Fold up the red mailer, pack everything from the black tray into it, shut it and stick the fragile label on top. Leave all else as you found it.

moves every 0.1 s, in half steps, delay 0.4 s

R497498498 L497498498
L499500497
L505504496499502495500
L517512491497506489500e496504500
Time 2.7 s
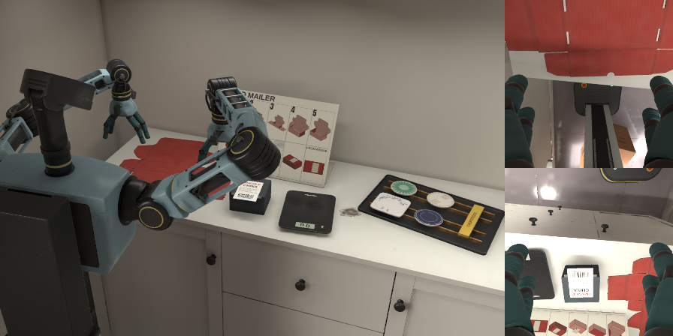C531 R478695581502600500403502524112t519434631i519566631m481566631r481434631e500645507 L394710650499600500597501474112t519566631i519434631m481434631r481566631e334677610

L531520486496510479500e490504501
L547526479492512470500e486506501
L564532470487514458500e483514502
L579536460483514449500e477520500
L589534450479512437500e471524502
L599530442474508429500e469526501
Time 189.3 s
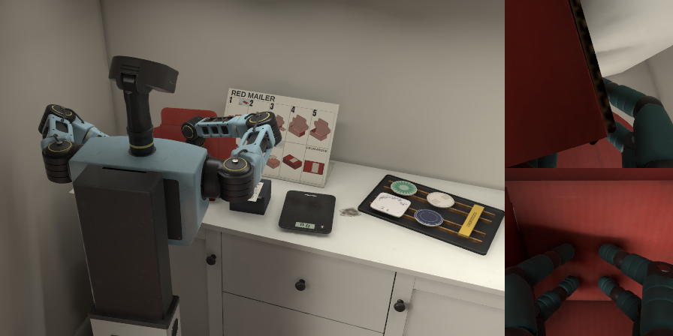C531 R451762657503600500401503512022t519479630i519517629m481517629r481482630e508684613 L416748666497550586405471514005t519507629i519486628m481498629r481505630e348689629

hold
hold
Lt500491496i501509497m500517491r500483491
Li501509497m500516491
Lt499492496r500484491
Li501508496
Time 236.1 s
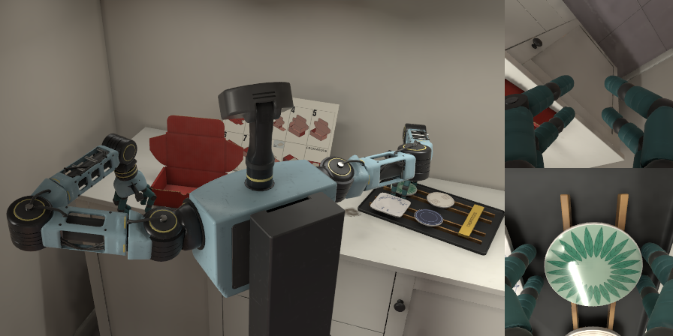C531 R633762655499600499555502583099t519442631i519558631m481558631r481443631e613691581 L421722565508597522412518455028t519522631i519478631m481477631r481522631e383676483

hold
hold
R501496498t500504500i500495500m500495500r500504500
hold
R501494498i500495500r500505500
Rt500504500i500495500m500496500r500504500
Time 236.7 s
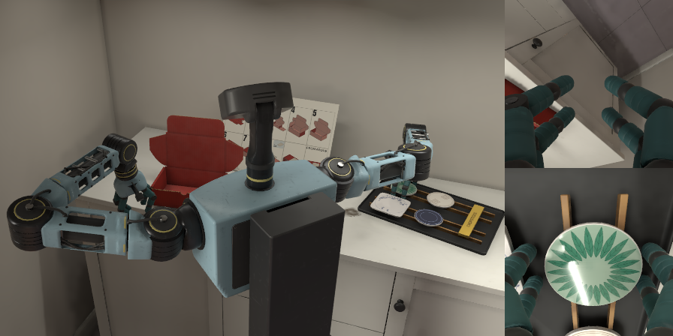C531 R633761655499600498555502583100t519442632i519558631m481558631r481442631e613691581 L421722565508597522412517455028t519522631i519478631m481477631r481522631e383676483

Ri500495500m500496500r500504500
Rt500504500i500494500m500496500r500505500
R499492497t500504500i500494500m500496500r500505500
R499486497i500494500m500496500r500505500
R500470496t500499500i500499500m500496500r500505500
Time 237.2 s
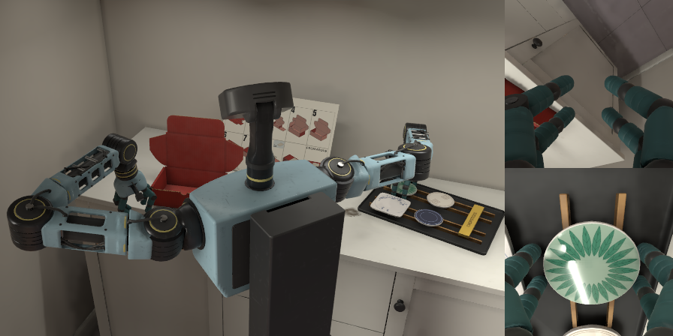C531 R634761655499600498555502583088t519448632i519552631m481552631r481448631e613691581 L421722565508597522412517455028t519522631i519478631m481477631r481522631e383676483

R500454496m500495500r500499500
R500436496m500495500r500499500
R499428497t500502500i500495501m500497500r500504500
R499444497t500508500i500486500m500489500r500515500
Rt500514500i500478499m500481499r500523499
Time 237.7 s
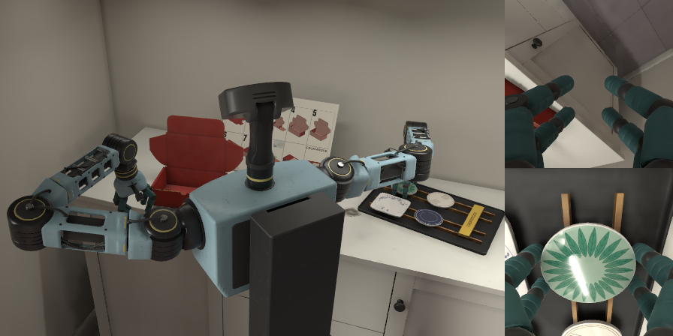C531 R634759655499600499555502583082t519450631i519548631m481547631r481453631e613691581 L421722565508597521412517455028t519522631i519478631m481477631r481522631e383676483

R499486497t500517499i500476497m500477497r500525497
Rt500504500i500496500m500495500r500504500
Rt500505500i500496501m500496501r500504501
Rt500505500i500497501m500497501r500503501
Rt500505499i500496500r500504500
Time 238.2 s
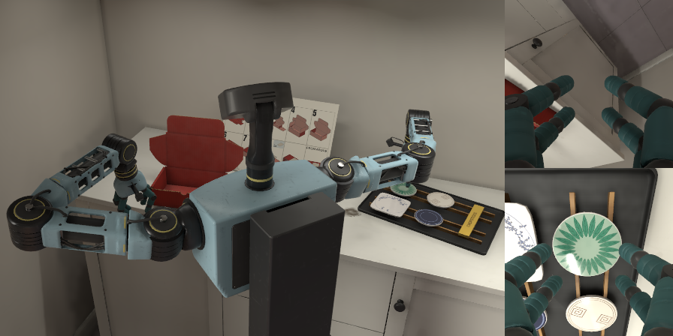C531 R634748655499600499555501583056t519460632i519532631m481532631r481468631e614690579 L421722565508597522412517455028t519522631i519478631m481477631r481522631e383676483

Rt500505500i500495500m500495500r500505500
Rt500505500i500495500m500495500r500505500
Rt500505500m500495500r500505500
Rt500505500i500495500m500495500r500505500
Rt500505500i500495500m500495500r500505500
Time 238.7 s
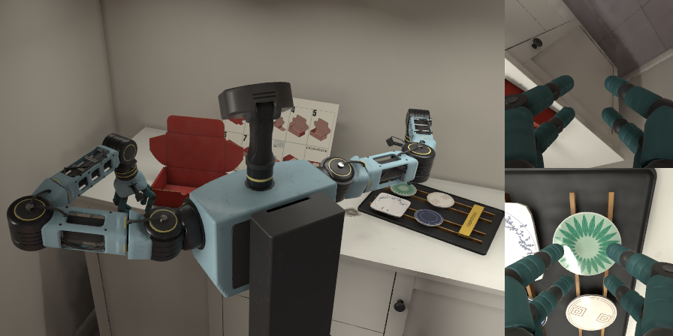C531 R634748655499600499555502583039t519469631i519524631m481523631r481476631e614690579 L421722565508597522412517455028t519522631i519478631m481477631r481522631e383676483

Rt500505500m500495500r500505500
Rt500505500i500495500m500495500r500505500
Rt500505500i500495500m500495500r500505500
Rt500505500m500495500r500505500
Rt500505500i500495500m500495500r500505500
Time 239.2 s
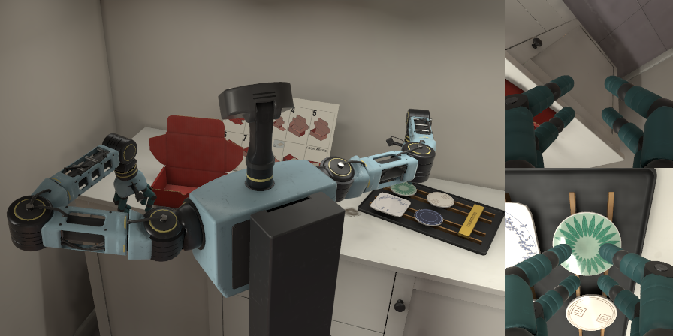C531 R634748655499600499555502583024t519477631i519517631m481516631r481483631e614690579 L421722565508597522412517455028t519522631i519478631m481477631r481522631e383676483

Rt500505500i500495500m500495500r500505500
Rt500505500i500495500m500495500r500505500
Rt500505500i500495500m500496500r500505500
Rt500499500i500503500m500504500r500496500
Rt500485500i500519500m500519499r500481499
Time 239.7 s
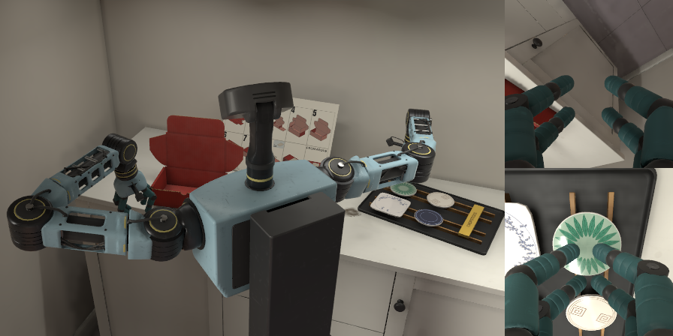C531 R634748655499600499555502583010t519485631i519511631m481509631r481491631e614690579 L421722565508597522412517455028t519522631i519478631m481477631r481522631e383676483

Rt500477500i500531500m500526500r500474500
Rt500469501i500538500m500538500r500462500
Rt500467500i500535500m500536500r500464500
Ri500524499m500526499r500474499
hold
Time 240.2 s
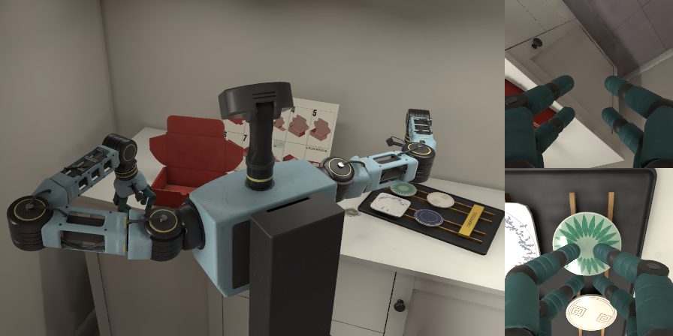C531 R634748655499600499555502583021t519480631i519517631m481517631r481483631e614690579 L421722565508597522412517455028t519522631i519478631m481477631r481522631e383676483

hold
hold
hold
R499500497
R499512495
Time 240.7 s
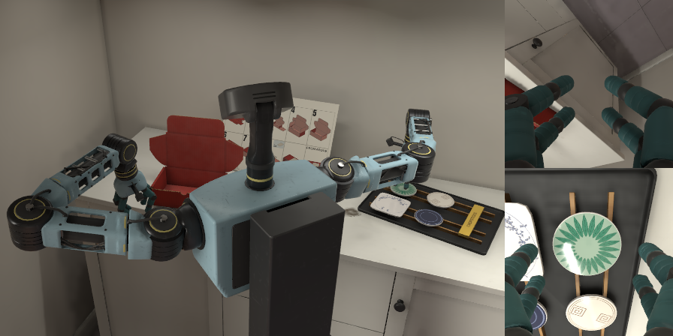C531 R634748655499600499555502583097t519443632i519556631m481556632r481444632e614690579 L421722565508597522412517455028t519522631i519478631m481477631r481522631e383676483

R497530494
R496546491
R496554491
R497552494
R498546496
R499532497
hold
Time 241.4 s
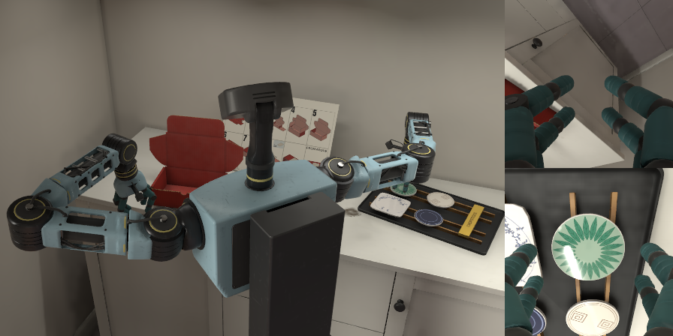C531 R634752654499600498555502583098t519443631i519557631m481557631r481443631e614690579 L421722565508597522412517455028t519522631i519478631m481477631r481522631e383676483

hold
hold
hold
Rt500504500i500495500m500496500r500505500
hold
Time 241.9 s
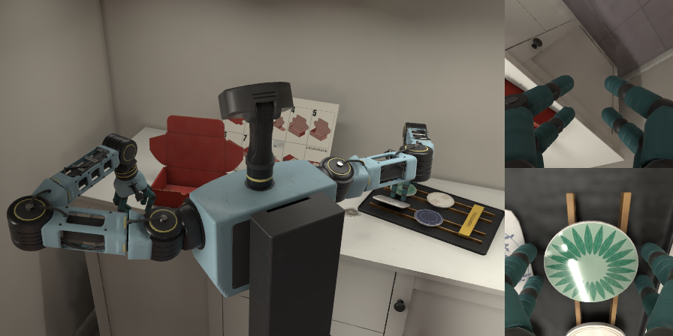C531 R633760654499600498555502583098t519443631i519557631m481557631r481442631e613691580 L421722565508597522412517455028t519522631i519478631m481477631r481522631e383676483

Rt500505500i500495500m500496500r500505500
Rt500504500i500495500m500496500r500505500
Rt500504500i500495500m500496500r500505500
Rt500504500i500495500m500496500r500505500
Rt500504500i500495500m500496500r500505500
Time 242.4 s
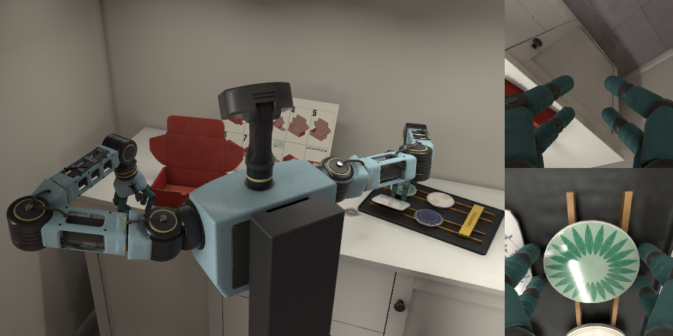C531 R633761654499600498555502583092t519446631i519554631m481555631r481446631e613691580 L421722565508597522412517455028t519522631i519478631m481477631r481522631e383676483

Rt500504500i500499500m500496500r500505500
R499498497t500499500m500496500r500505500
Rm500496500r500505500
Rt500501500i500497500m500499500r500502500
Rt500508500i500488501m500490500r500511500
Rt500514500i500479500m500481500r500520499
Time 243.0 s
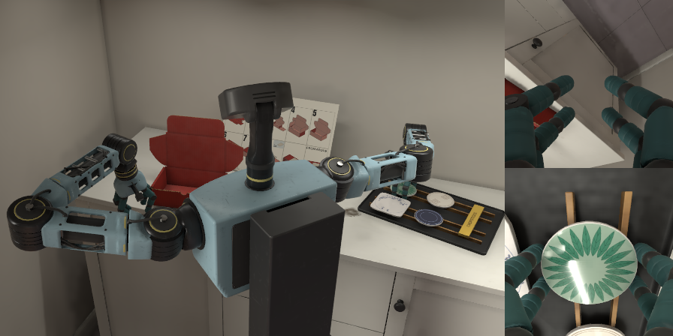C531 R633761654499600498555502583081t519452631i519549631m481548631r481454631e614691580 L421722565508597522412517455028t519522631i519478631m481477631r481522631e383676483

Rt500516500i500474499m500476499r500525498
hold
Rm500478498
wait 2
R499492497
R499484497
R499466497
R500450496
R499434495
R499428495
R498444496
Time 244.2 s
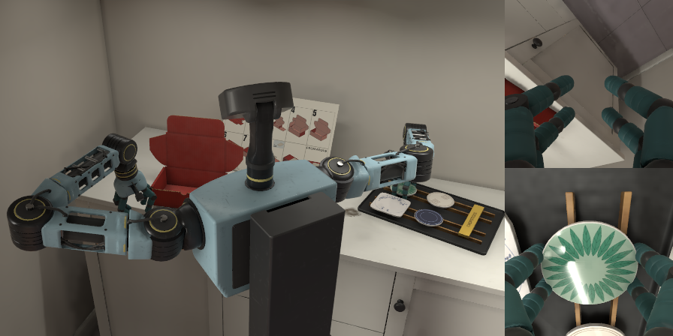C531 R633760654499600499555502583077t519454631i519547631m481544631r481457631e614691579 L421722565508597522412517455028t519522631i519478631m481477631r481522631e383676483

hold
R499486497
hold
hold
hold
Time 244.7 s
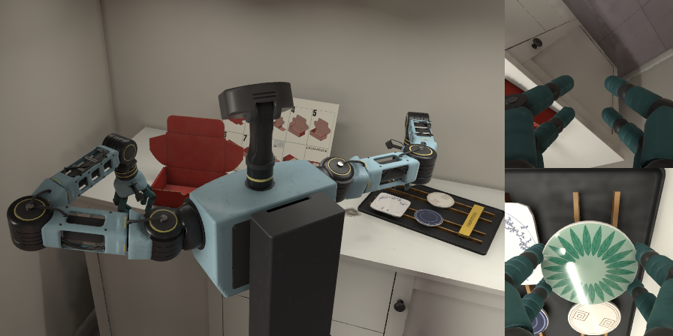C531 R633749654499600499555501583077t519454631i519547631m481544631r481457631e615690578 L421722565508597522412517455028t519522631i519478631m481477631r481522631e383676483

R477492489500492500500e504512489
R451486481500484500500
R420478467500474500500
R396472456500466500500
R379466450500460500500
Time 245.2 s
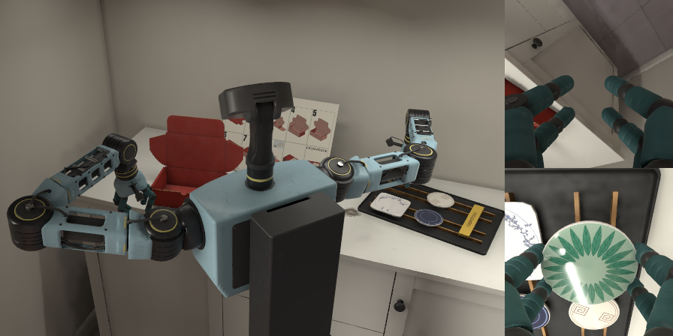C531 R633748654499600499555502583077t519454631i519547631m481544631r481457631e615690578 L421722565508597522412517455028t519522631i519478631m481477631r481522631e383676483

R372464446499456502500
R367462446499456502500e507514472
R364462447499456502500
R362464448499456502500
R362468448499454502500
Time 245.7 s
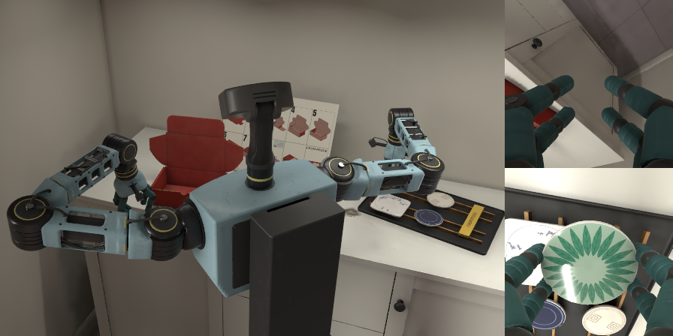C531 R616743647501600499538501593077t519454631i519547631m481544631r481457631e617693570 L421722565508597521412517455028t519522631i519478631m481477631r481522631e383676483

R358472454498454503500
R354476464496454502500
R353484475496454502500e481478561
R352490484497454501500e473476574
R354494489499454502500
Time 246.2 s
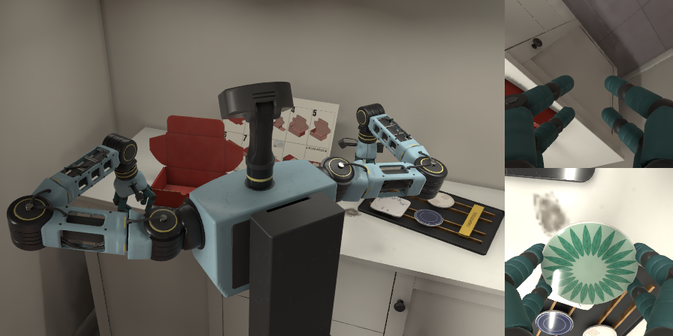C531 R588737638501600500508500600077t519454631i519547631m481544631r481457631e618695566 L421722565508597521412517455028t519522631i519478631m481477631r481522631e383676483

R353496491499456502500
R353496491499456502500
R352496488499456502500
R349496489500454504500
R347494490500454504500e407452592
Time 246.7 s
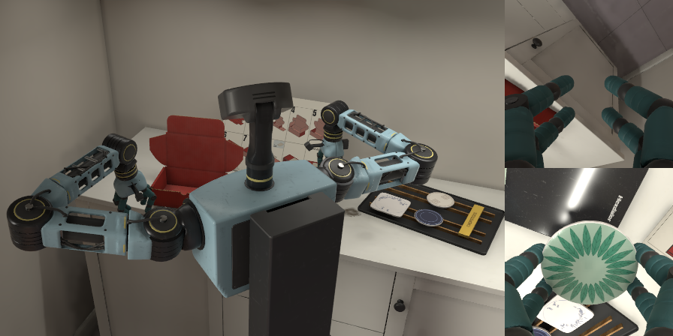C531 R560734634502600499477502597077t519454631i519547631m481544631r481457631e615690578 L421722565508597521412517455028t519522631i519478631m481477631r481522631e383676483

R348494491500454504500
R349492493501456503500
R352492493501456503500
R349492493501456503500
R346494494499454502500e364472555
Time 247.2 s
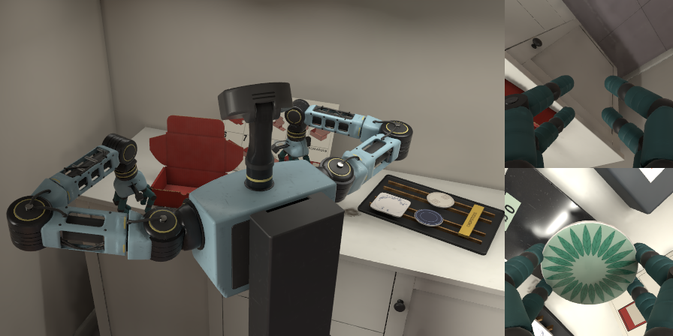C531 R530734633502600499449502586077t519454631i519547631m481544631r481457631e602682596 L421722565508597522412517455028t519522631i519478631m481477631r481522631e383676483

R346496499501454503500e358478545
R347500504501454503500e354482533
R350502512501454503500
R353506519501456503500
R352506523501456503500
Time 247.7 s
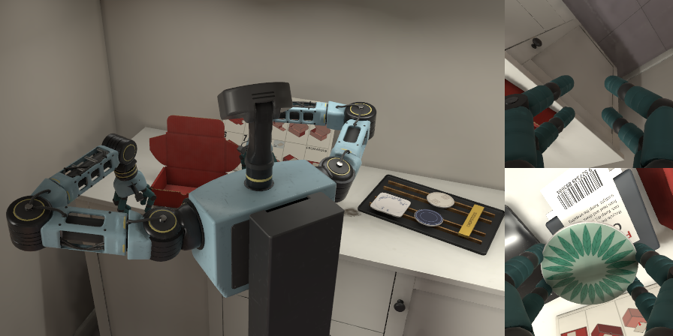C531 R504733632502600499428502569077t519454631i519547631m481544631r481457631e578675611 L421722565508597522412517455028t519522631i519478631m481477631r481522631e383676483

R353506526502456504500
R356508525502456504500
R371526522502458504500
R393552517501464503500
R428588509
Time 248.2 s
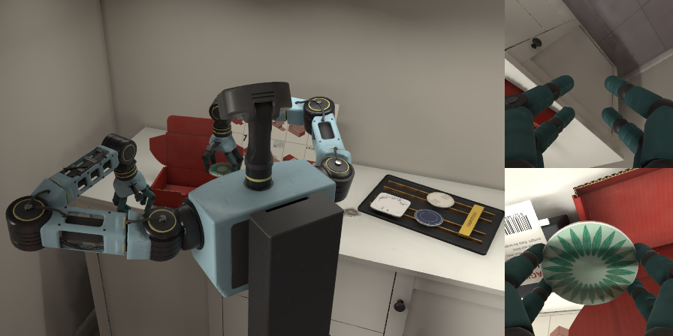C531 R472733636503600499409503542077t519454631i519547631m481544631r481457631e549673616 L421722565508597522412517455028t519522631i519478631m481477631r481522631e383676483

R460614502502488504500e443560474
R485614498e470554487
R498598499
R503576499
R504558498
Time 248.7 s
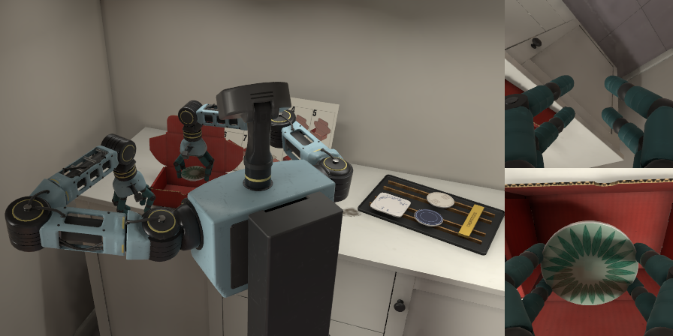C531 R450742639503600499402503519077t519454631i519547631m481544631r481457631e522680609 L420722565508597522412518455028t519522631i519478631m481477631r481522631e383676483

R504536498
hold
hold
hold
Ri501476498m501479498r501522497
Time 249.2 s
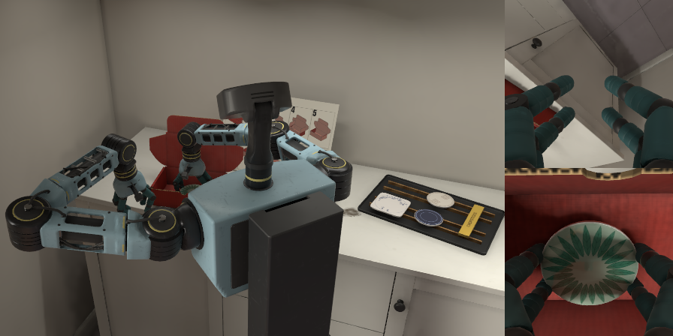C531 R448760640502600500402502518077t519454631i519547631m481544631r481457631e518689607 L421722565508597522412518455028t519522631i519478631m481477631r481522631e383676483

hold
hold
hold
R505498499
R507498500
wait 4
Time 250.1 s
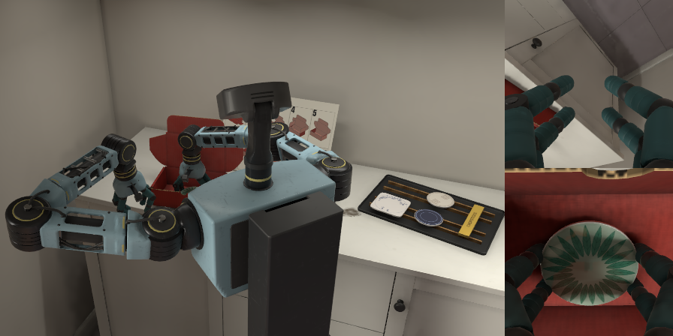C531 R449761639501600500402501518077t519454631i519547631m481544631r481458631e518690607 L421722565509597522412518455028t519522631i519478631m481477631r481522631e383676483

Rt500508500i501487500m501488500r501512500
Rt500501500i500499500m500499500r500501500
Rt500498500i500502500m500502500r500498500
Rt500496500i500503500m500503500r500496500
Rt500491500i500508500m500509500r500488500
Rt500488500i500511500m500513500r500485500
Rt500492500i500507500m500510500r500490500
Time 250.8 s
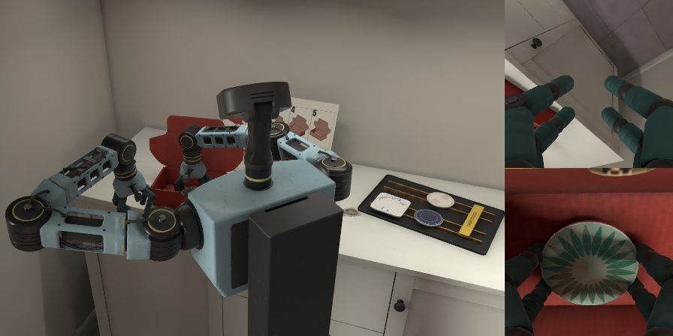C531 R449761640501600500402501518078t519454631i519548631m481545631r481457631e519690608 L421722565509597522412518455028t519522631i519478631m481477631r481522631e383676483

Rt499498500i500502500m500505500
R504492498m500501500
R504472498
R504442498
R505408499
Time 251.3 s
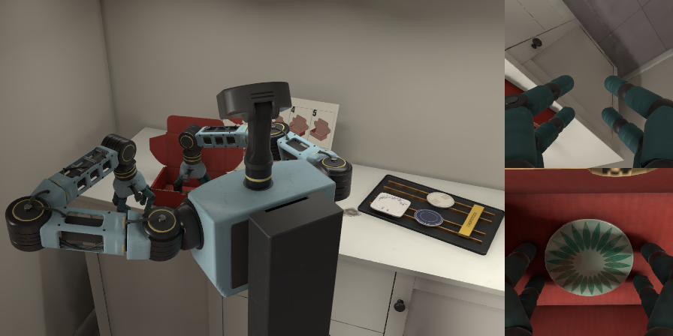C531 R449761640501600500402501518101t519441631i519559631m481557631r481443631e519690608 L421722565508597522412518455028t519522631i519478631m481477631r481522631e383676483

R513384498
R525372496500504500500e528432512
R552386491498512499500
R588420484498524499500
R620456477498532499500
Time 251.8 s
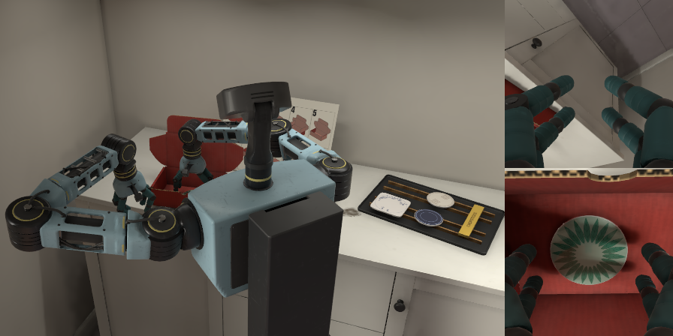C531 R449754640501600500402501518100t518442631i519558631m481558631r481442631e520687609 L421722565509597522412518455028t519522631i519478631m481477631r481522631e383676483

R642480474498538499500
R652490470498540499500
R654492469497542498500e652488505
R654494469497542498500
R653494471497542498500
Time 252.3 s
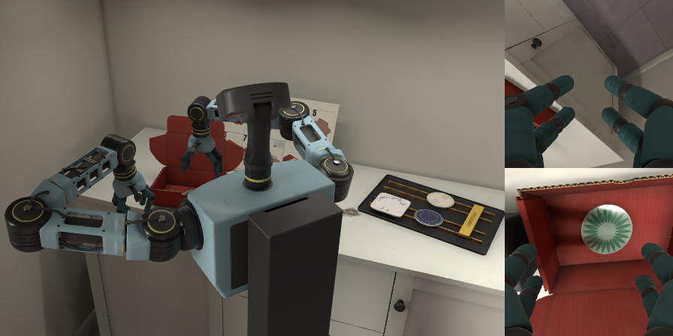C531 R459735638501600501404501528100t518442631i519558631m481558631r481442631e534675614 L420722565509597522412518455028t519522631i519478631m481477631r481522631e383676483

R656498475497540498500
R658498483497540498500
R658500490497540498500
R656502494497542498500
R654504494499542497500
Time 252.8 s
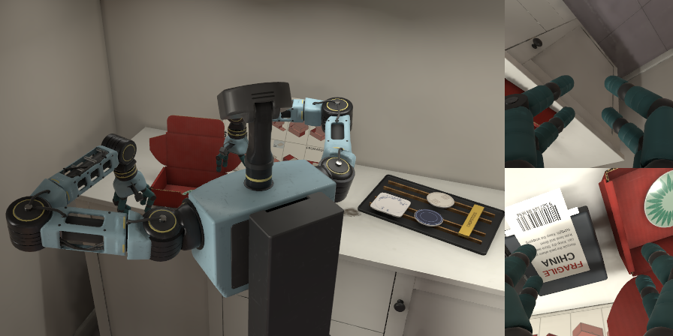C531 R489733633500600501415500553100t518442631i519558631m481558631r481442631e565673614 L421722565509597522412518455028t519522631i519478631m481477631r481522631e383676483

R651504495499542497500
R653504496499542497500
R654504497498542496500
R654504497497542498500
R654504497498540499500e566548397
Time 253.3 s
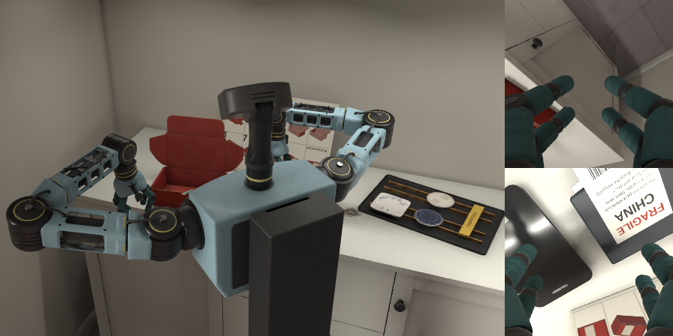C531 R519733631500600500433500574100t518442631i519558631m481558631r481442631e593679603 L421722565509597522412518455028t519522631i519478631m481477631r481522631e383676483

R653504496499540497500e554550402
R653504496499540497500e544550405
R654506497499542497500e533542411
R655508500499542497500e526532420
R657510501499542497500e521520424
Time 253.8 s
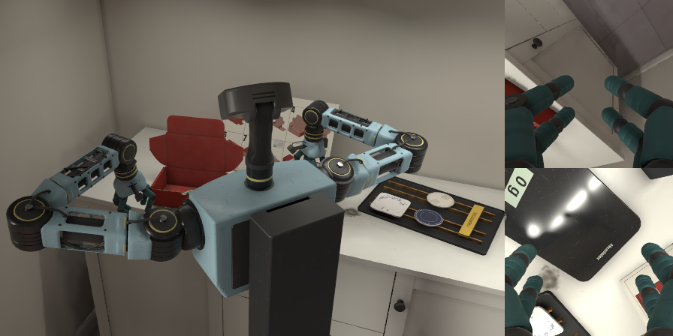C531 R549734631500600499456501590100t518442631i519558631m481558631r481442631e611687584 L421722565509597522412518455028t519522631i519478631m481477631r481522631e383676483

R658512504499542497500e516506437
R657514505499542497500
R653518508499542497500
R651520511499542497500
R651524514499542497500
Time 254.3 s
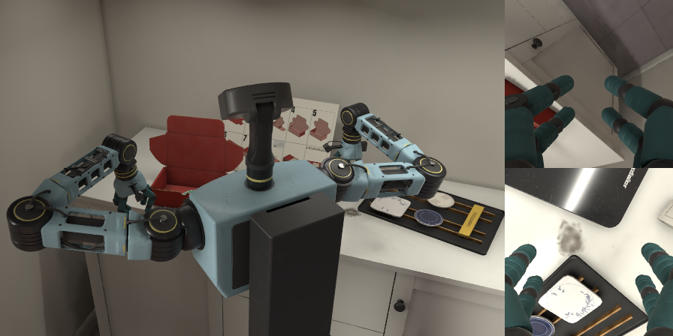C531 R579735632499600499482501598100t518442631i519558631m481558631r481442631e618696566 L421722565508597522412518455028t519522631i519478631m481477631r481522631e383676483

R651524514501540498500e500502500
R651524514502540497500
R652526512502540497500
R651528514500542496500
R650528513500542496500
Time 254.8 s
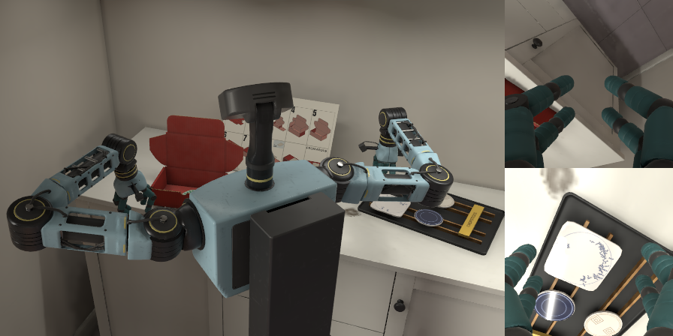C531 R609738634499600498510502599100t518442631i519558631m481558631r481442631e620695558 L421722565508597522412518455028t519522631i519478631m481477631r481522631e383676483

R648526512500540496500
R636524509500536496500
R613518505500530496500
R582512502502522497500
R549504499502514497500
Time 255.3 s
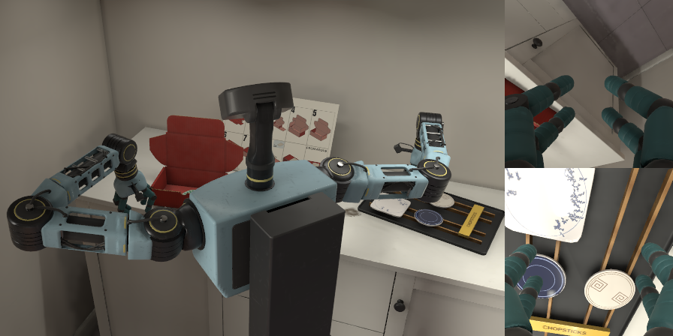C531 R639744638498600498537503593100t518442631i519558631m481558631r481442631e619694563 L421722565508597522412518455028t519522631i519478631m481477631r481522631e383676483

hold
hold
hold
hold
hold
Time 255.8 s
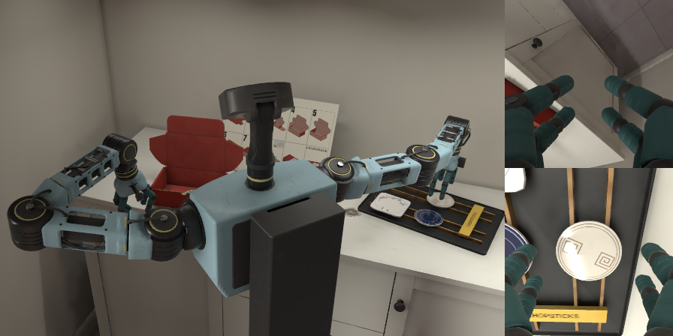C531 R660748639497600498554503584100t518442631i519558631m481558631r481442631e615690576 L421722565508597522412517455028t519522631i519478631m481477631r481522631e383676483

hold
hold
R496496495
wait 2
R498498496
hold
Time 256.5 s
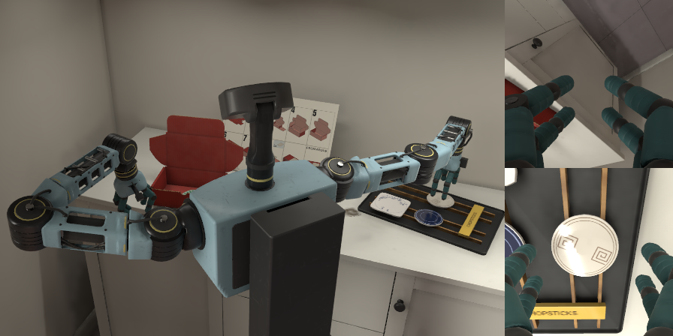C531 R661748639499600499555502583100t518442631i519558631m481558631r481442631e615690577 L421722565508597522412517455028t519522631i519478631m481477631r481522631e383676483

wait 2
R497516494
R496536491
R495550488
R497556489
R498552492
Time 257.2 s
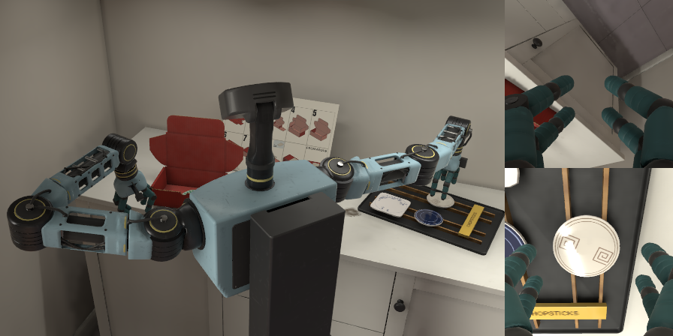C531 R661748639499600499555502583100t518442631i519558631m481558631r481442631e615690576 L421722565508597522412517455028t519522631i519478631m481477631r481522631e383676483

R499544497
R499528497
hold
R499504497501500498500
hold
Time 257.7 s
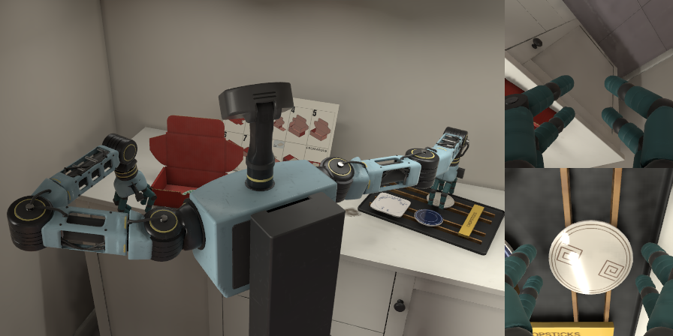C531 R660758638499600498555502583100t518442631i519558631m481558631r481442631e616692575 L421722565508597522412517455028t519522631i519478631m481477631r481522631e383676483

hold
hold
Rt500505500i500495500m500496500r500504500
hold
Rt500504500i500495500m500496500r500504500
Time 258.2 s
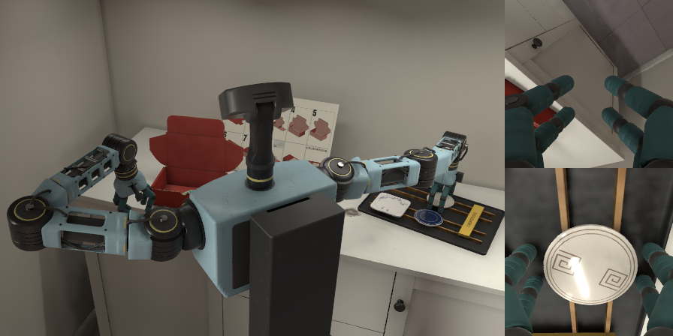C531 R660760638500600499555501583100t518442631i519558631m481558631r481442631e615692575 L421722565508597522412517455028t519522631i519478631m481477631r481522631e383676483

Rt500504500i500495500m500496500r500504500
Rt500504500i500495500m500496500r500504500
Rt500504500i500495500m500496500r500504500
Rt500504500i500495500m500496500r500504500
Rt500505500i500494500m500496500r500504500
Ri500499500m500496500r500504500
